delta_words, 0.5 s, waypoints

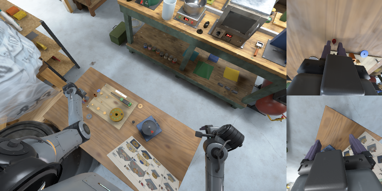R 330 713 39, 0 100 0, 5 0 -100, 94. L -463 937 342, 0 100 0, 56 0 83, 25. Base. Camera 965, 0 93 38, 100 0 0

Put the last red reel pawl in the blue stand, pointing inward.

R right 0 L left 2 down 5 near 1 cw 9 close 1 B500500500
